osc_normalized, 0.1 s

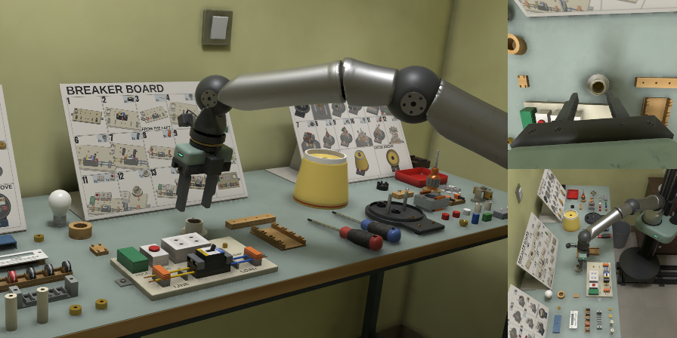R 774 -101 77, 13 -6 -99, -69 -72 -5, 53. Camera 601 1122 500, 5 -96 -27, -99 -7 9

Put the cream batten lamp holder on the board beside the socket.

[0.001, -0.025, -0.041, -0.015, 0.018, 0.100, 0.04]
